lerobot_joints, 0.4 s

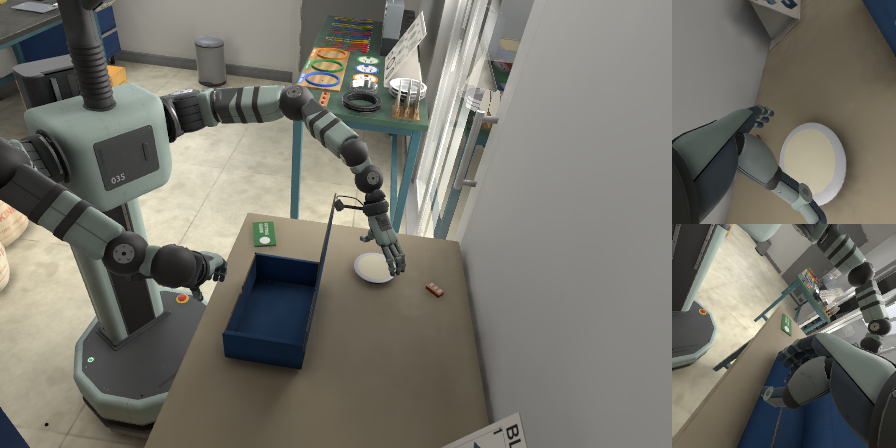R joints 127 19 27 82 -18 -65 -93, 490 -81 943, -4 8 -100, -44 89 9, 40, tips 13 12 104, 18 65 105, 3 66 105, -11 66 102. L joints 107 40 55 62 34 -17 -76, 666 304 870, 1 -1 -100, -93 37 -2, 81, tips 12 31 89, 18 -110 90, 3 -111 91, -11 -111 88. Torso joints 655. Base. Camera 1037 -448 1628, -44 65 -62, 78 61 9
{"right_j1.pos": 127.2, "right_j2.pos": 18.6, "right_j3.pos": 26.6, "right_j4.pos": 82.2, "right_j5.pos": -18.2, "right_j6.pos": -64.8, "right_j7.pos": -93.4, "right_grip.pos": 50, "right_thumb_x.pos": 12.8, "right_thumb_y.pos": 12.4, "right_thumb_z.pos": 104.0, "right_index_x.pos": 17.9, "right_index_y.pos": 65.2, "right_index_z.pos": 105.4, "right_middle_x.pos": 3.3, "right_middle_y.pos": 65.6, "right_middle_z.pos": 104.9, "right_ring_x.pos": -10.6, "right_ring_y.pos": 66.1, "right_ring_z.pos": 102.4, "left_j1.pos": 106.8, "left_j2.pos": 39.8, "left_j3.pos": 55.2, "left_j4.pos": 62.4, "left_j5.pos": 34.3, "left_j6.pos": -17.4, "left_j7.pos": -75.7, "left_grip.pos": 100, "left_thumb_x.pos": 12.4, "left_thumb_y.pos": 31.2, "left_thumb_z.pos": 88.9, "left_index_x.pos": 18.0, "left_index_y.pos": -110.1, "left_index_z.pos": 89.7, "left_middle_x.pos": 3.0, "left_middle_y.pos": -111.0, "left_middle_z.pos": 90.5, "left_ring_x.pos": -10.7, "left_ring_y.pos": -110.7, "left_ring_z.pos": 87.8, "t1.pos": 655.1, "forward.pos": 0.0, "left.pos": 0.0, "turn_left.pos": 0.0}

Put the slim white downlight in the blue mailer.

{"right_j1.pos": 127.3, "right_j2.pos": 18.7, "right_j3.pos": 26.6, "right_j4.pos": 82.2, "right_j5.pos": -18.2, "right_j6.pos": -64.9, "right_j7.pos": -93.3, "right_grip.pos": 50, "right_thumb_x.pos": 12.9, "right_thumb_y.pos": 12.3, "right_thumb_z.pos": 104.0, "right_index_x.pos": 17.8, "right_index_y.pos": 64.5, "right_index_z.pos": 105.2, "right_middle_x.pos": 3.4, "right_middle_y.pos": 66.1, "right_middle_z.pos": 104.9, "right_ring_x.pos": -10.5, "right_ring_y.pos": 65.6, "right_ring_z.pos": 102.4, "left_j1.pos": 101.3, "left_j2.pos": 39.8, "left_j3.pos": 57.8, "left_j4.pos": 60.6, "left_j5.pos": 32.2, "left_j6.pos": -15.4, "left_j7.pos": -77.6, "left_grip.pos": 100, "left_thumb_x.pos": 13.1, "left_thumb_y.pos": 31.2, "left_thumb_z.pos": 88.3, "left_index_x.pos": 18.0, "left_index_y.pos": -110.3, "left_index_z.pos": 89.6, "left_middle_x.pos": 3.1, "left_middle_y.pos": -111.0, "left_middle_z.pos": 90.4, "left_ring_x.pos": -10.6, "left_ring_y.pos": -110.4, "left_ring_z.pos": 88.4, "t1.pos": 653.9, "forward.pos": 0.1, "left.pos": 0.1, "turn_left.pos": 0.0}
